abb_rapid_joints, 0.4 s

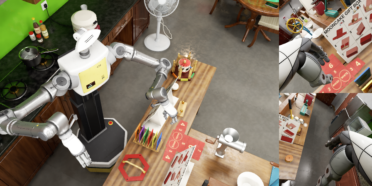R joints 70 96 -42 101 -88 79 -153, 559 -400 643, 0 0 -100, 100 0 0, 104, tips 9 -10 133, 25 112 135, 7 113 135, -11 113 131. L joints 35 50 -44 123 27 -89 70, 617 242 322, 1 -2 -100, -99 -15 -1, 34, tips 14 -25 134, 25 -76 135, 6 -76 135, -11 -43 71. Torso joints 933. Base. Camera 1154 -565 1898, -43 42 -80, 68 73 1
T_ROB_R: MoveAbsJ [70.1,95.7,-41.5,101.0,-88.3,78.9,-153.0], vmax, fine, tool0;
T_ROB_R: g_MoveTo 103.7;
T_ROB_R: Set_thumb [8.8,-9.9,133.1];
T_ROB_R: Set_index [24.9,112.3,134.9];
T_ROB_R: Set_middle [6.5,112.5,135.3];
T_ROB_R: Set_ring [-11.4,113.1,131.3];
T_ROB_L: MoveAbsJ [34.9,50.4,-43.5,123.1,26.8,-88.9,70.2], vmax, fine, tool0;
T_ROB_L: g_MoveTo 34.2;
T_ROB_L: Set_thumb [14.4,-25.3,133.8];
T_ROB_L: Set_index [25.2,-75.7,135.5];
T_ROB_L: Set_middle [6.4,-75.6,135.1];
T_ROB_L: Set_ring [-10.7,-43.4,71.2];
Set_torso [933.4];
Set_base [0.0,0.0,0.0];

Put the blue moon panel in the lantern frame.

T_ROB_L: MoveAbsJ [33.6,39.3,-51.2,115.0,14.3,-93.0,79.4], vmax, fine, tool0;
T_ROB_L: g_MoveTo 18.9;
T_ROB_L: Set_thumb [15.6,-33.0,134.3];
T_ROB_L: Set_index [25.3,-66.8,135.5];
T_ROB_L: Set_middle [6.4,-66.9,135.2];
T_ROB_L: Set_ring [-10.7,-43.4,71.3];
